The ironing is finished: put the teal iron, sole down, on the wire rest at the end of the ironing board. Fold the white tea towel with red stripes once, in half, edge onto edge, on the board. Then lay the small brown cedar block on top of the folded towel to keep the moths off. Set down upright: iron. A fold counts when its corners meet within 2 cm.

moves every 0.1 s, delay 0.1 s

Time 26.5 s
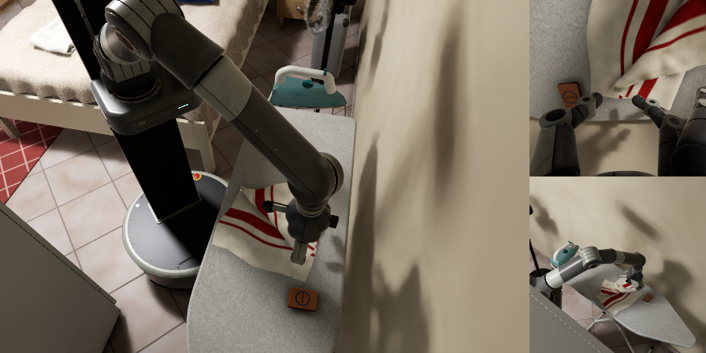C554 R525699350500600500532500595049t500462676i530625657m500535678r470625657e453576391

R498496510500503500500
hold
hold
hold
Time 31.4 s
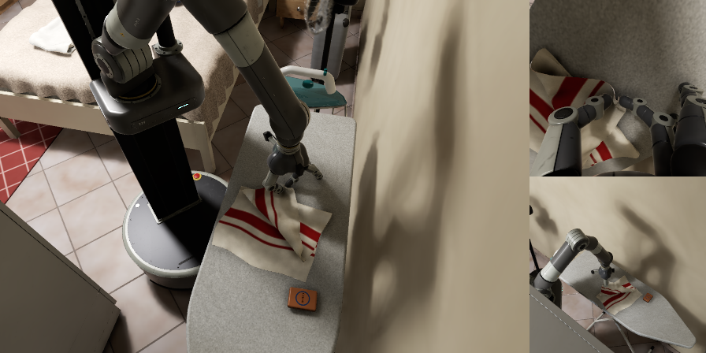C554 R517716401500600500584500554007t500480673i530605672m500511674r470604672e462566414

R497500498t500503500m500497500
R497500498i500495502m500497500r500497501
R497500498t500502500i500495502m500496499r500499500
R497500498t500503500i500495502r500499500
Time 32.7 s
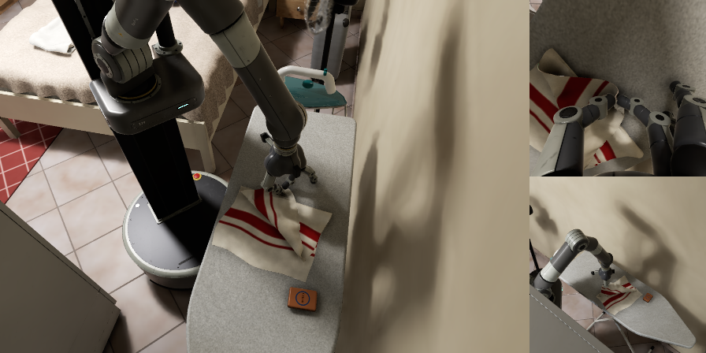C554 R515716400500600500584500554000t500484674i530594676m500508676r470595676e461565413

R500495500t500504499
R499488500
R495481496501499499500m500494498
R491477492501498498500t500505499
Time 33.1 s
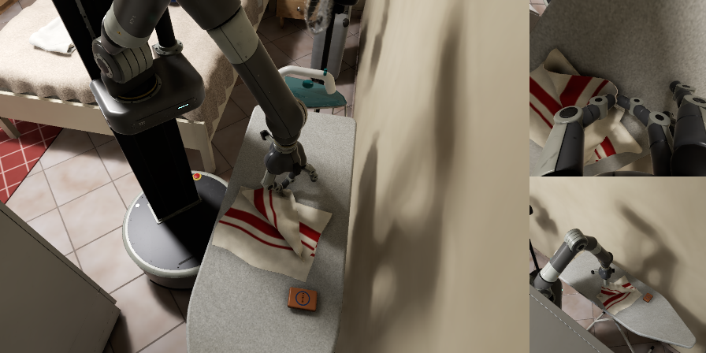C554 R514711399501600501584499554000t500484674i530594676m500508676r470595676e457562414

R486471486502496497500
R480465482503495496500m500493497
R475464477504495496500t500505498
R472467475504495496500m500492497e461484502
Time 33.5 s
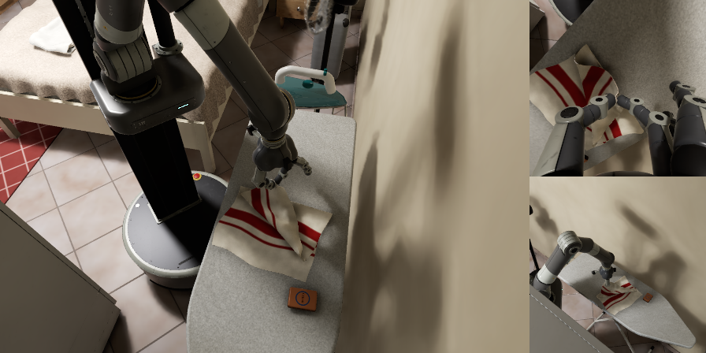C554 R506697392506600504580492560000t500485675i530594676m500508676r470595676e440554414

R471473472504495496500e465488502
R468479469504495496500
R465487467504495496500
R464495466505495497500
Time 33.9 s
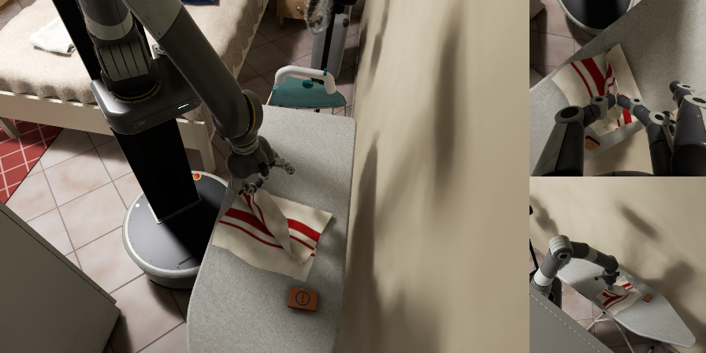C554 R492687379513599510574484566000t500485675i530594676m500508676r470595676e426550414

R465504466505495497500
R465513467504495496500
R467521469504495496500
R470527472504495497500
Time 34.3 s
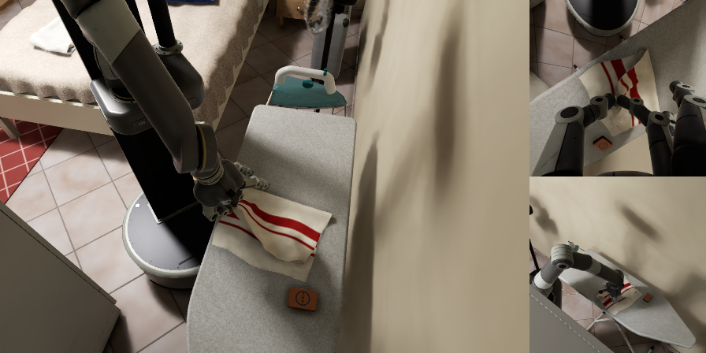C554 R476692365517597518567475570000t500485675i530594676m500508676r470595676e417554402

R475531475503496497500
R479532480503497497500
R483529485502497498500
R487526488501497498500
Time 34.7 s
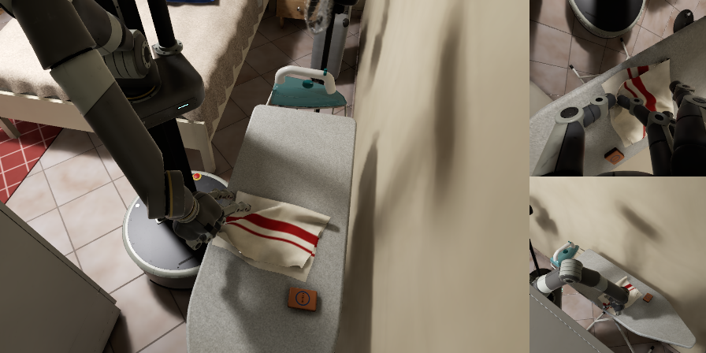C554 R466706356520595524561468572000t500485675i530594677m500508676r470595676e411565388

R491522491501497499500
R493517493501498499500
R496510497
hold
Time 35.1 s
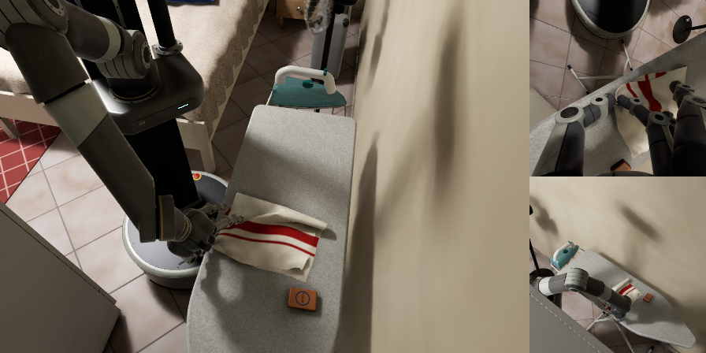C554 R463713353521594527558466574000t500485675i530594677m500508676r470595676e408571381

hold
hold
R500499499
R499498499t500502499i500508496m500498498r500507496
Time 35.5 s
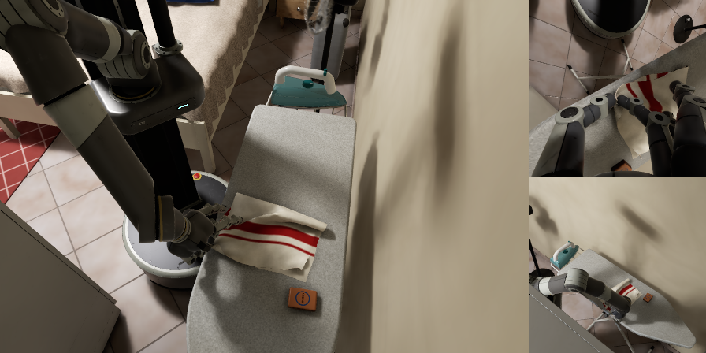C554 R463713353521594526559466574000t500485675i530594677m500508676r470595676e408571381

R499498499t500495501i500519490m500508501r500517491
R499498499t500490501i500522486m500515502r500522487
R500498499t500490501i500520486m500514502r500519487
R500498499i500511491r500514489
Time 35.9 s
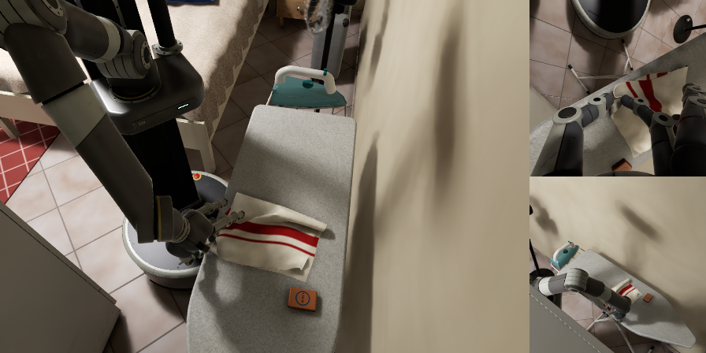C554 R463712352521594526559466574015t500479675i530614666m500518678r470614666e408571382

Ri500508493
hold
hold
hold
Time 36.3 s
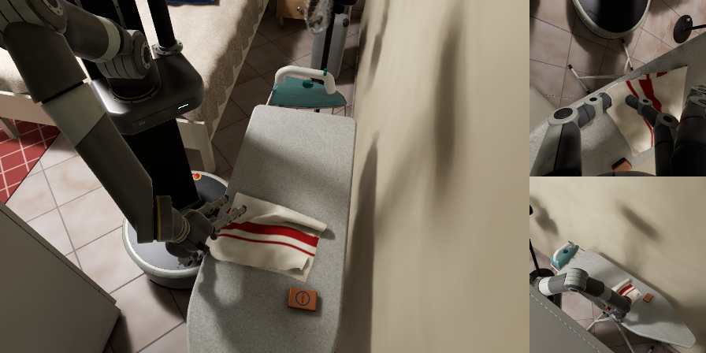C554 R463712352521594526559466574025t500475676i530621661m500523678r470624657e408570382

R500497500498500501500t500496500m500504500
R500494500496499503500t500493500i500505496m500507500
R500492501494498505500
R501491501492499506500
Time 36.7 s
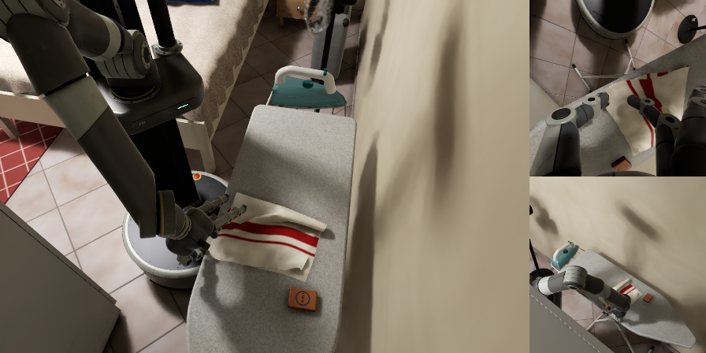C554 R463710352517596521559473576036t500469676i530624658m500529678r470624657e411567385

R500491501491499507500i500501499
R500491501491498507500
R502490501492498506500
R504490502492498506500
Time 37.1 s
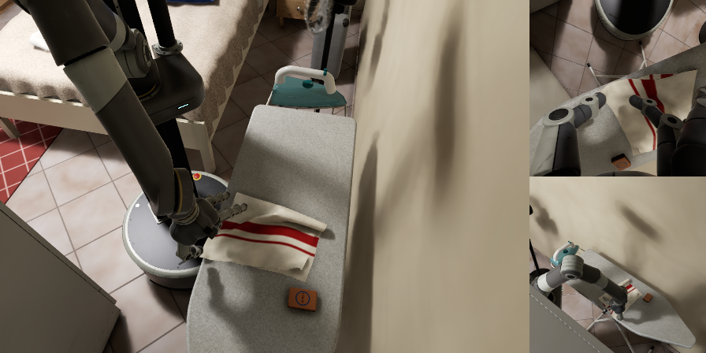C554 R463706352507599509559489580039t500468676i530625657m500530678r470624657e419560394

R512488504492496506500
R520487508494494505500
R529488511497492503500
R533490512499491501500
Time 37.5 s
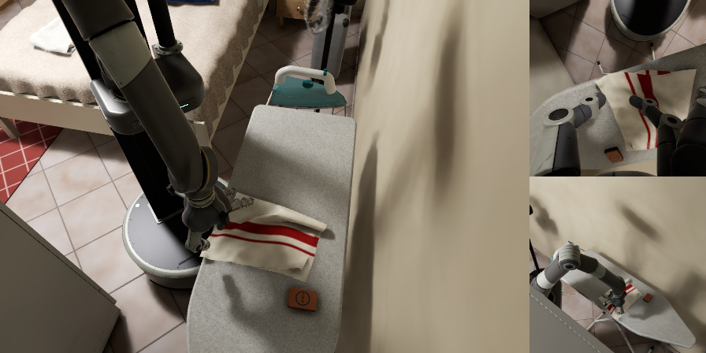C554 R471701355500600500552500585039t500468676i530625657m500530678r470624657e427556401

R528492510500492500500
R520494508500495500500
R511497504500498500500
R503499501500499500500
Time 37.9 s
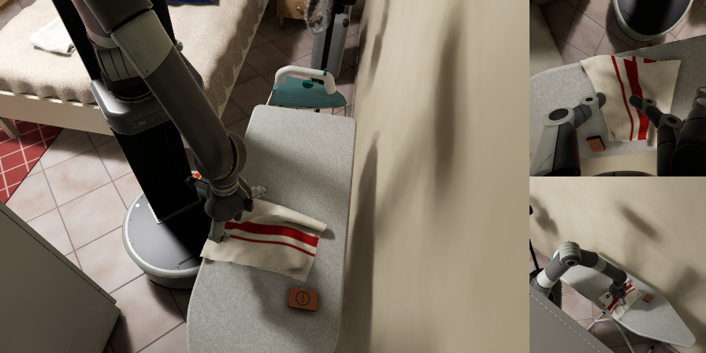C554 R481698358500600500545500589039t500468676i530625657m500530678r470624657e430556403

hold
hold
Rt500497501i500498501m500503501r500499501
Rt500483505i500490508m500517504r500491507
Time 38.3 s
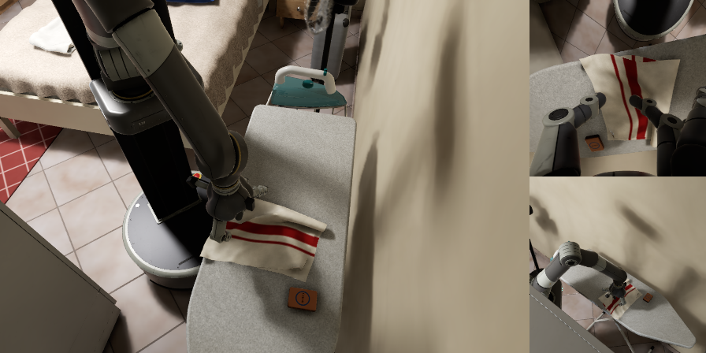C554 R481698358500600500544500590040t500467676i530624658m500531678r470624657e430556403

Rt500461506i500479515m500535505r500479515
Rt500447500i500472517m500550500r500473517
Rt500456495i500476513m500538496r500476513
Rm500524495
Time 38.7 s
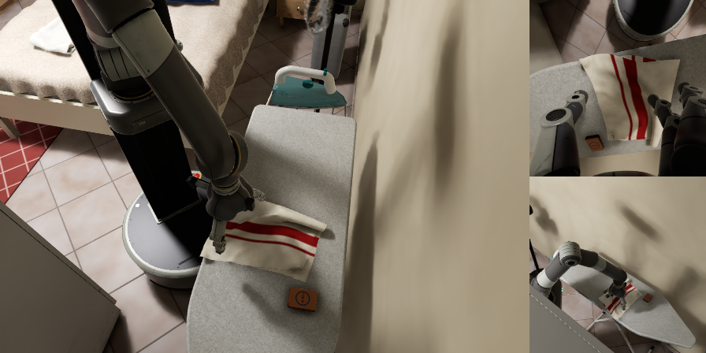C554 R481698358500600500545500590137t500419680i530597675m500579682r470598675e430556403

Rt500488496i500494503m500511497r500493503
Rm500506498
hold
R501501500500502500500
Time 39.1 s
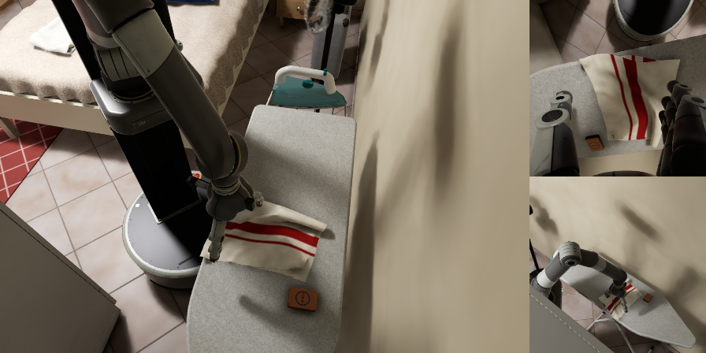C554 R481698358500600500545500590152t500408676i530591678m500590678r470591678e430556403

R502501499500505500500
R504502499500508500500
R506503499500512500500
R507503499500515500500
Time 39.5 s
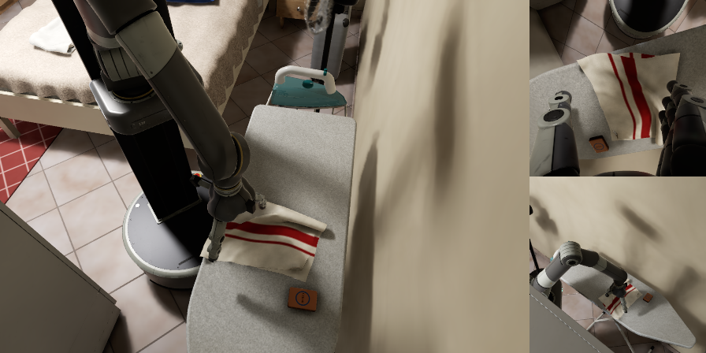C554 R482699358500600500555500583152t500407676i530591678m500590678r470591678e432557402

R507503498500516500500
R507503498500515500500
R507503499500515500500
R507503499500516500500
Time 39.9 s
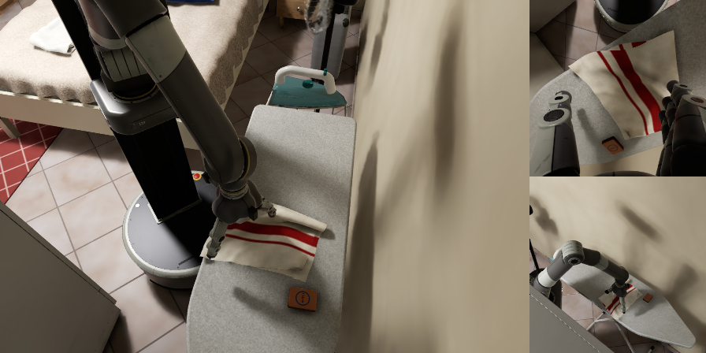C554 R485700357500600500572500570152t500407676i530591678m500590678r470591678e435558402

R507504499500516500500
R507504499500516500500
R507503499500515500500
R507503498500515500500
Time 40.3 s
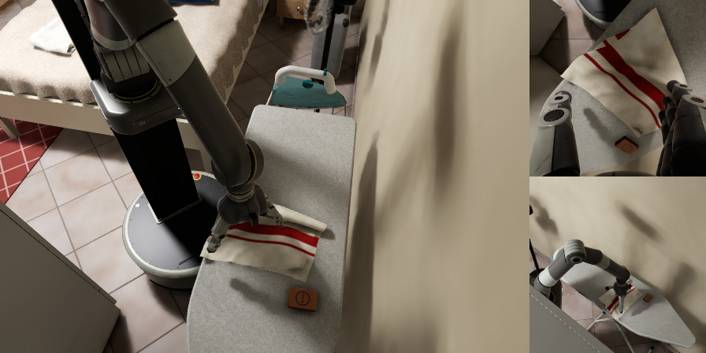C554 R489702357500600500588500547152t500407676i530591678m500590678r470591678e440560402

R508504498500515500500
R507504499499516500500
R507503499499516500500e511502504
R507502499500515499500e511503503
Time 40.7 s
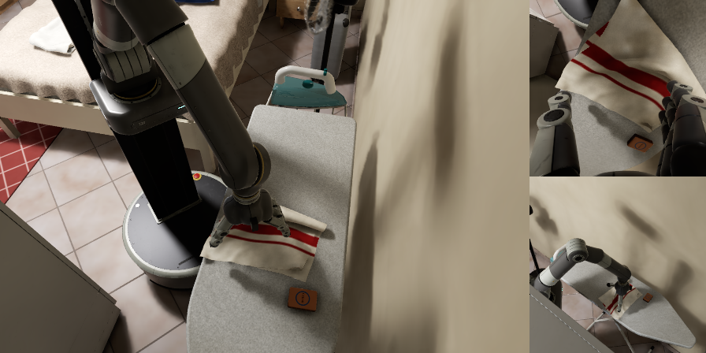C554 R492704356500600500597500524152t500407676i530591678m500590678r470591678e444562402

R507503498500515499500e509504502
R507504498500516500500e509504501
R507504499500516500500
R507503499500515500500
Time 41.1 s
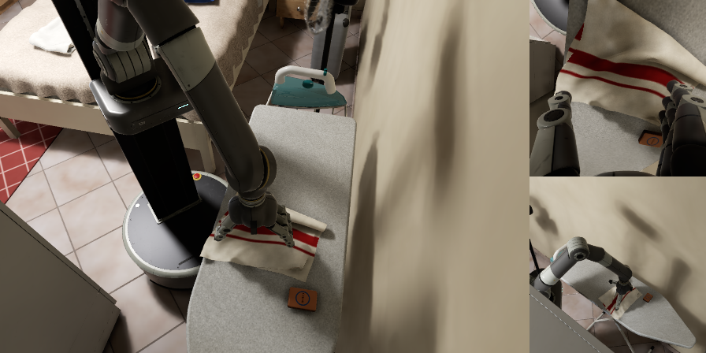C554 R495705355500600500600500499152t500407676i530591678m500590678r470591678e448563403

R507503499500515500500
R506506499500514500500
R506511499500512500500
R504515499500508500500
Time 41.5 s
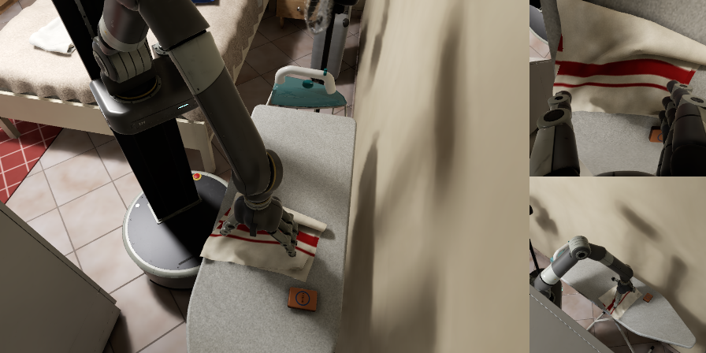C554 R498708355500600500597500477152t500407676i530591678m500590678r470591678e453566403

R501517500
R500516500
R500512500
R500507500
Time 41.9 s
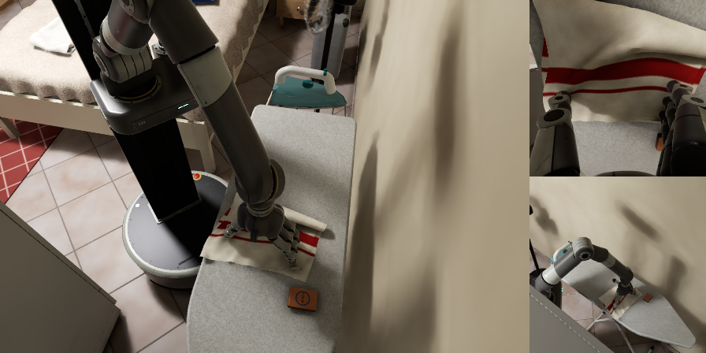C554 R499715355500600501597500475152t500407676i530591678m500590678r470591678e455570400

hold
hold
hold
R501501501
R503501503500501500500
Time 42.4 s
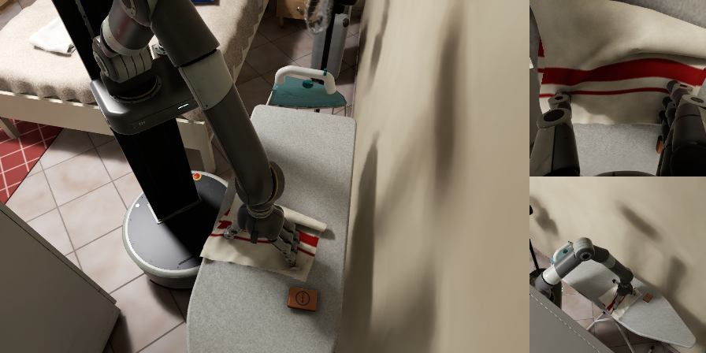C554 R499716355500600500597500475152t500407676i530591678m500590678r470591678e456570400

R506501506500502500500
R508500508500503500500
R510500509500503500500
R511500510500503500500
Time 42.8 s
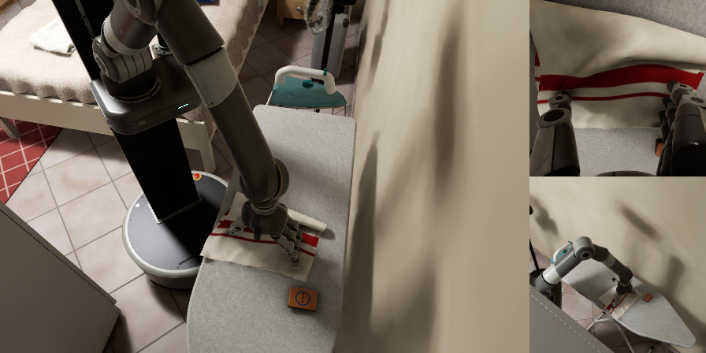C554 R502716358500600500596500471152t500407676i530591678m500590678r470591678e458570402

R511500510
R510500509500502500500
R506500506
R504500503500501500500
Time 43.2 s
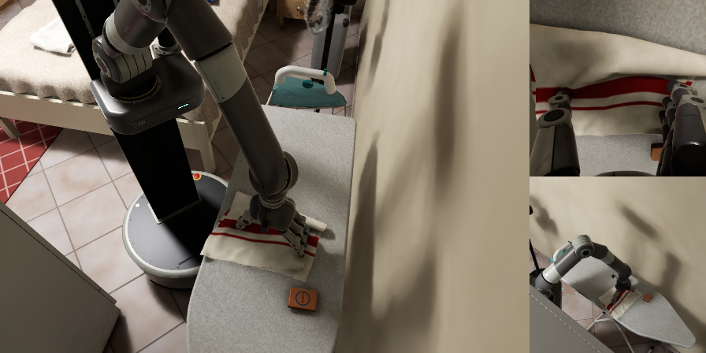C554 R506716361500600500595500468152t500407676i530591678m500590678r470591678e460570404

R502500501
hold
hold
R500501500
R500503500
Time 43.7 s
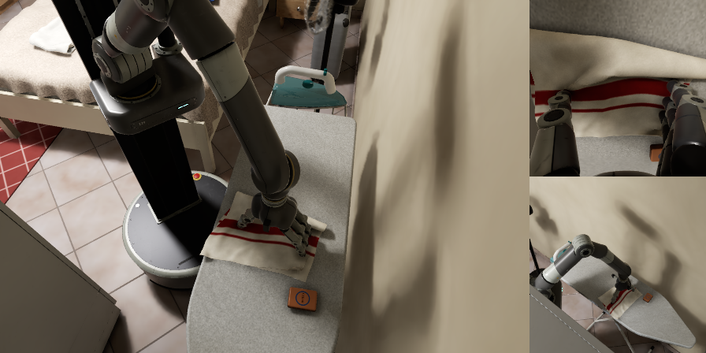C554 R507716362500600500595500468152t500407676i530591678m500590678r470591678e461571404

hold
Rt500501500
hold
hold
R501502501500501500500
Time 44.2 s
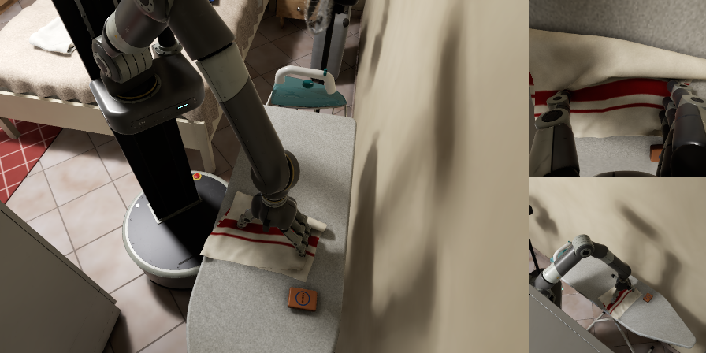C554 R507716362500600500595500468152t500406675i530591678m500591678r470591678e461571404

R503502503
R506501505500501500500r500499501
R509501507500502500500t500502501
R511502508500503500500
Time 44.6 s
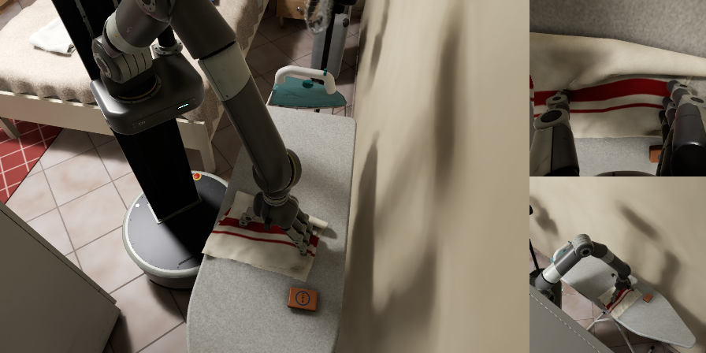C554 R509716364500600500594500465152t500406675i530591678m500590678r470591678e462571405

R512502508500503500500t500503501m500500501
R512502508500503500500
R511502508500503500500
R508502507
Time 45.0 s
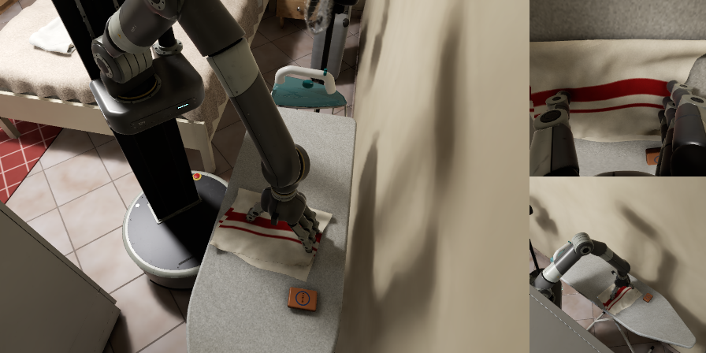C554 R514716366500600499592499461152t500407675i530591678m500591679r470590679e465571408

R505502505501501500500
Rr500500499
Rt500502501
R501502502m500500499
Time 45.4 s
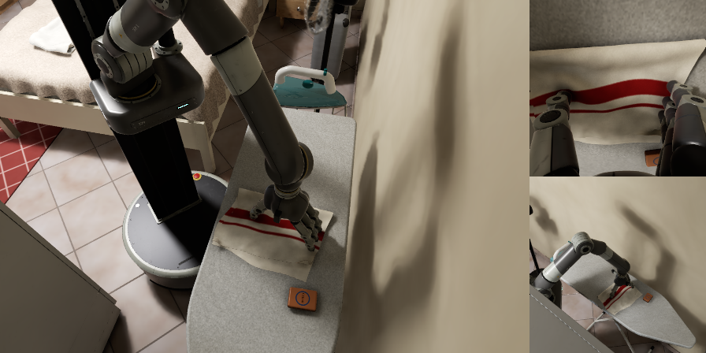C554 R515716367500600500592499460152t500407676i530591678m500591679r470590678e465572408

hold
R501501502
R501495501m500499500
R500488500
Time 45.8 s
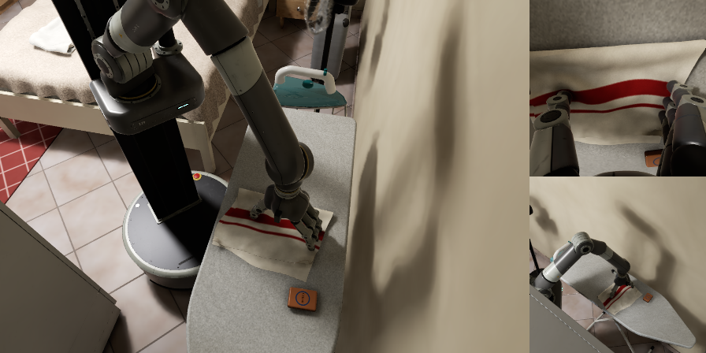C554 R515716368500600500592500460152t500408676i530591678m500591678r470590678e465572408

R497483494500499500500t500499500
R492484487500498500500
R486487478500496500500m500501500
R482489472500495500500
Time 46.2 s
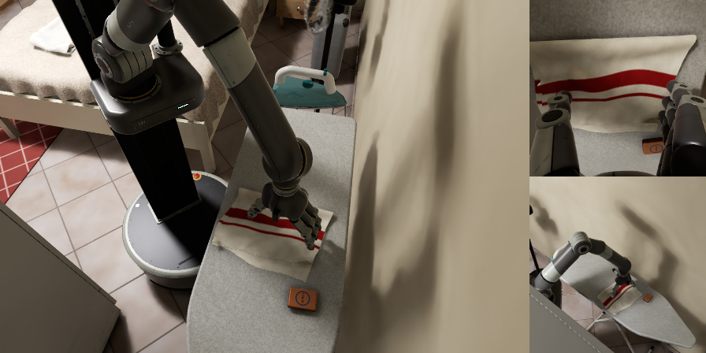C554 R511709362500600500593500464152t500407676i530591678m500590678r470590678e460568408

R485492474500496500500
R489494482500497501500
R494497491
hold
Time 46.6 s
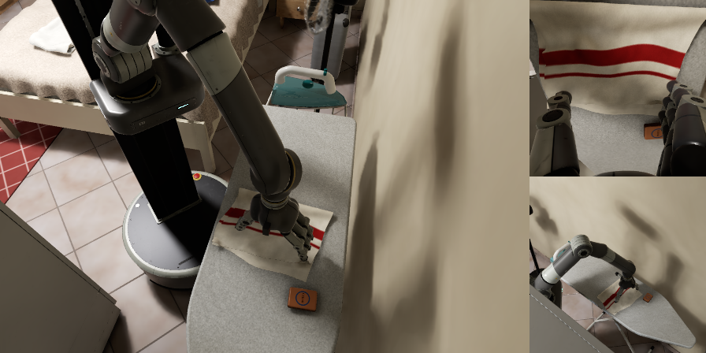C554 R506706354500600500595500468152t500407676i530591678m500591678r470590678e457568404

R500500500500500500500
hold
Rr500501500
Ri500506498r500506498
Ri500517492r500514493
Ri500520489r500522488
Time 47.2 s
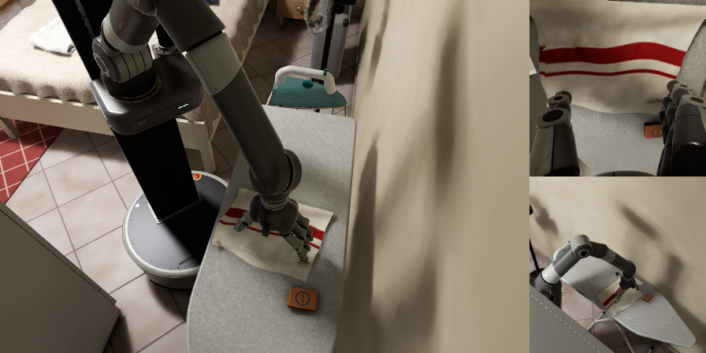C554 R506706354500600500595500468152t500407676i530595677m500591678r470594676e457568404

Ri500523485r500520488
Ri500518486r500516489
Ri500512490r500512491
Rr500509493
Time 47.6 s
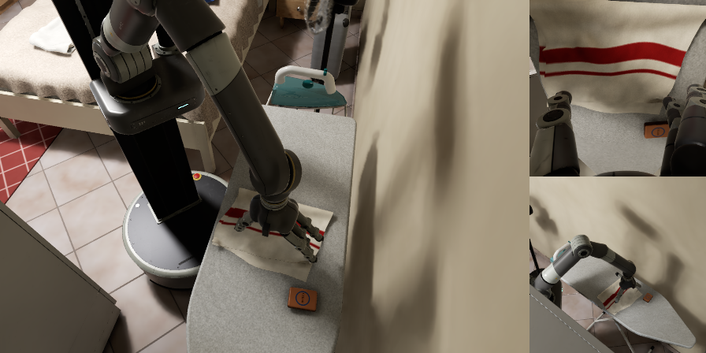C554 R506706354500600500595500468152t500407676i530618662m500591678r470615664e457568404

Ri500503497
R500501500
R501503500498501501500
R502505500495503502500
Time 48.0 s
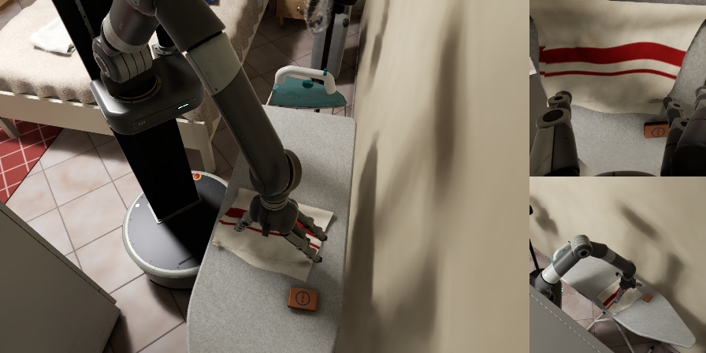C554 R506706354500600500595500468152t500407676i530624657m500591678r470624657e457568405

R503507500493504502500
R503508500492505503500
R503509500491505504500
R503509500491505503500
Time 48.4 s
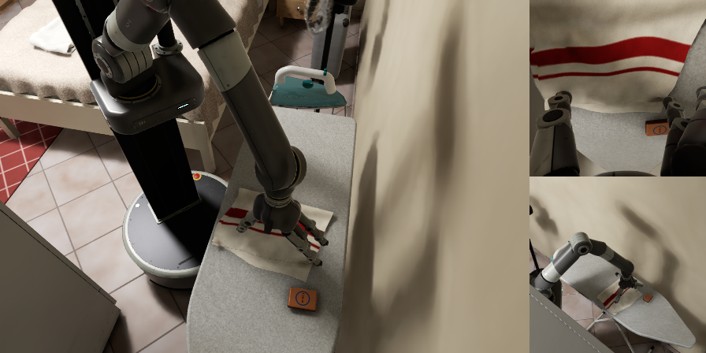C554 R507710353495599489592500461152t500407676i530624657m500591678r470624657e465570411

R502508499493503502500
R500509497496502502500
R499509495
R499509495
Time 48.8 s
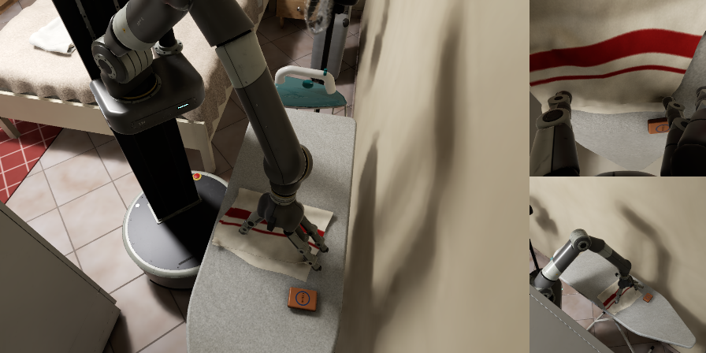C554 R508714352491598482590500457152t500407676i530624657m500591678r470624657e470573413

R498508496
R499506498
R500503499
hold
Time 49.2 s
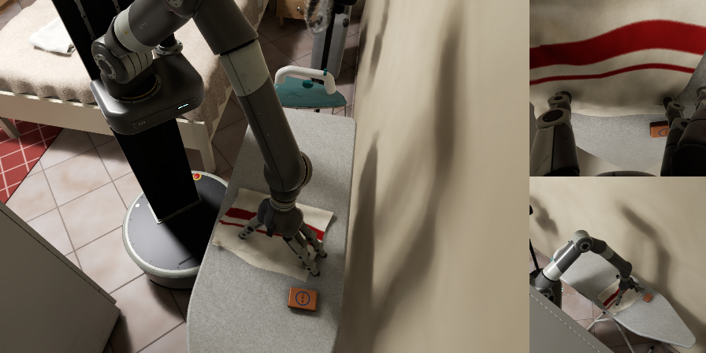C554 R508716351491598481590500457152t500407676i530624657m500591678r470624657e471574412

hold
R499502498500501500500m500499500
R499502497500502500500
R499502495500503500500t500501500
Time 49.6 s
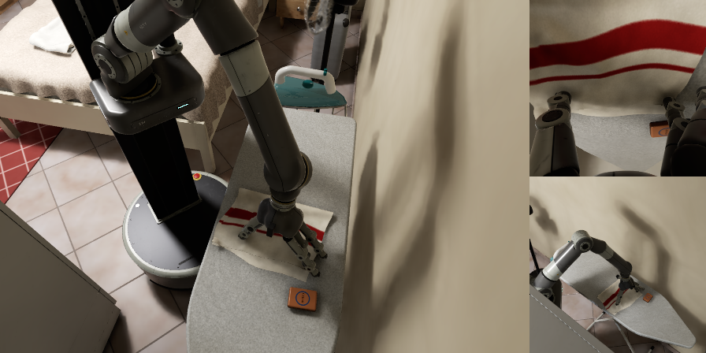C554 R508716351491598481590500456152t500406676i530624657m500591678r470624657e471574412

R499501493500504500500m500499501
R499501491500505500500
R499502491500506500500
R499501492500505500500
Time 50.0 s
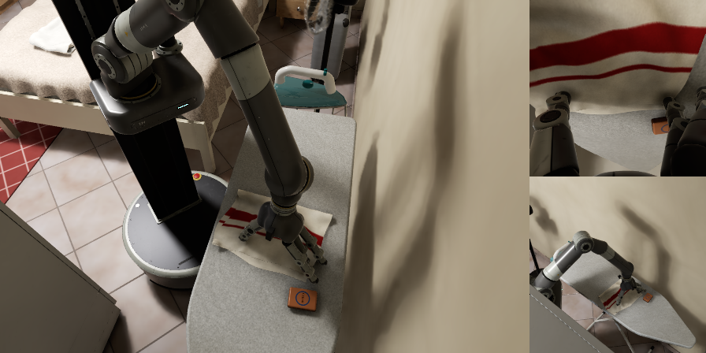C554 R507716347490598482586500450152t500406675i530624657m500591678r470624657e472576411

R499501492500505500500t500502501
R499502494500504500500
R500501496
R500501498500501500500t500503501
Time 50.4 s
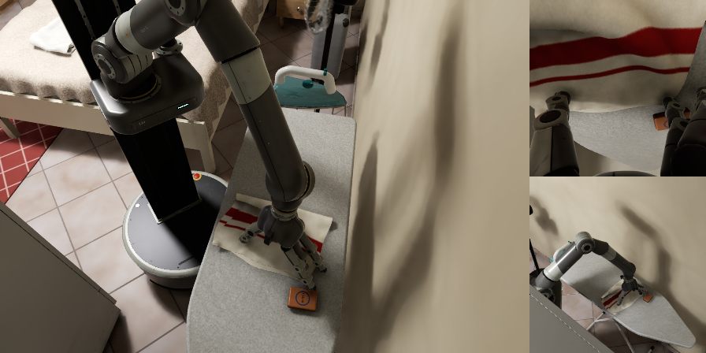C554 R507716345489598482584500445152t500406675i530624657m500591678r470624657e472577410

hold
hold
Rm500498500
R500498499t500503501
R500491499t500503502
